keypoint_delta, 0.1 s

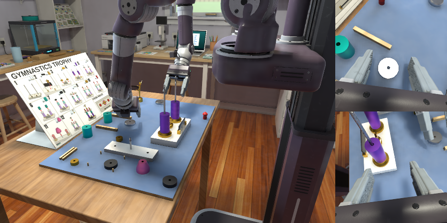R 27 340 984, -26 71 -66, -93 0 36, 68. L -159 412 920, 0 71 71, 100 0 0, 68. Base. Camera 471, 0 40 92, 100 0 0

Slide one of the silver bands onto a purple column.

R486504541494500499496500505 L500500500 B500500500
